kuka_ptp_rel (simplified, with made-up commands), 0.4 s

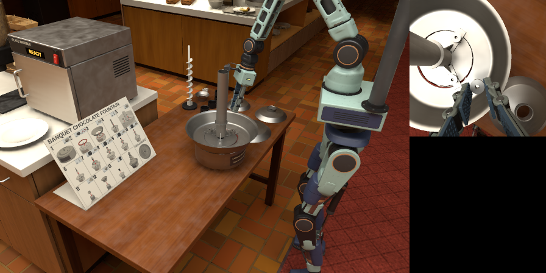R joints 13 33 8 128 23 10 -62, 453 -3 217, 19 12 -97, 55 -84 0, 24. Torso joints 450. Base. Camera 151 1313 923, 27 -80 -54, -95 -33 1

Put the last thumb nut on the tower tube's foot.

PTP_REL {A1 -9.56, A2 -2.78, A3 -1.98, A4 7.70, A5 8.68, A6 -7.86, A7 12.16}
GRIP(12.7)
